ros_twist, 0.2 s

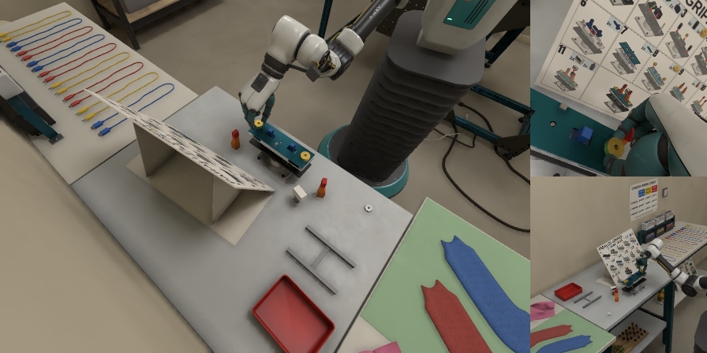R 617 -415 113, -1 0 -100, 92 -38 0, 9, tips 15 31 124, 16 65 125, 6 44 69, -10 40 61, -21 40 55. Base. Camera 1039 -203 630, -45 -20 -87, -44 90 2

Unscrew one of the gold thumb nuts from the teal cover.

twist: {linear: {x: 0.000, y: 0.000, z: 0.000}, angular: {x: 0.00, y: 0.03, z: 2.09}}
gripper: {position: 0.000}
thumb: {thumb_x: 0.000, thumb_y: 0.000, thumb_z: 0.000}
index: {index_x: 0.000, index_y: 0.000, index_z: 0.000}
middle: {middle_x: 0.000, middle_y: 0.000, middle_z: -0.013}
ring: {ring_x: 0.000, ring_y: 0.005, ring_z: -0.012}
little: {little_x: -0.003, little_y: -0.001, little_z: -0.009}
cmd_vel: {linear: {x: 0.000, y: 0.000}, angular: {z: 0.00}}
